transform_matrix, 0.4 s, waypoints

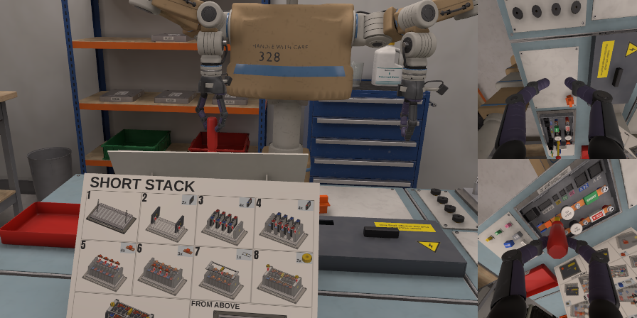R 328 -212 220, 0 0 -100, 53 85 0, 24, tips 0 -21 145, 0 20 146. L 347 332 226, 0 0 -100, 100 0 0, 24, tips 0 20 146, 0 -20 146. Base. Camera 1551 25 537, -94 -12 -32, -13 99 1
right matrix: -0.848 0.530 -0.001 0.328 0.530 0.848 0.002 -0.212 0.002 0.001 -1.000 0.220; gripper: 0.024; thumb: 0.000 -0.021 0.145; index: 0.000 0.020 0.146
left matrix: 0.005 1.000 -0.001 0.347 1.000 -0.005 -0.001 0.332 -0.001 -0.001 -1.000 0.226; gripper: 0.024; thumb: 0.000 0.020 0.146; index: 0.000 -0.020 0.146
base: 0.000 0.000 0.000

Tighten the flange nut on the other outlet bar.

right matrix: -0.395 0.918 -0.003 0.328 0.918 0.395 0.000 -0.212 0.001 -0.003 -1.000 0.220; gripper: 0.009; thumb: 0.000 -0.007 0.140; index: 0.000 0.000 0.138
left matrix: 0.005 1.000 -0.001 0.347 1.000 -0.005 0.000 0.332 0.000 -0.001 -1.000 0.226; index: 0.000 -0.021 0.146
